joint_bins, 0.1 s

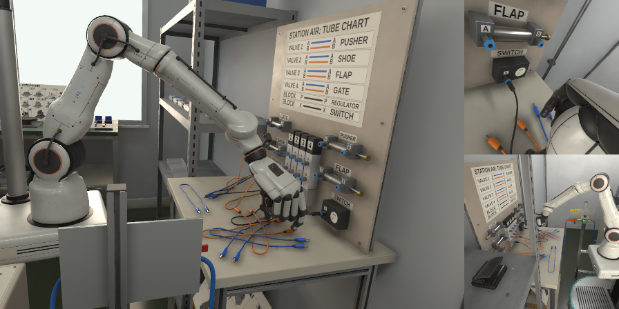R joints 25 19 108 -48 31 70, 626 -301 911, 14 10 -98, 38 -92 -4, 45, tips 22 20 176, 22 111 175, 9 61 106, -14 57 93, -31 55 84. Torso joints 469. Base. Camera 73 -988 1311, 46 85 -24, 88 -46 8

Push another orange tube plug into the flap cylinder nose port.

130 131 129 130 113 130 58 129 132 121 129 125 124 128 128 128 128 128 128 128 128 128 128 128 128 128
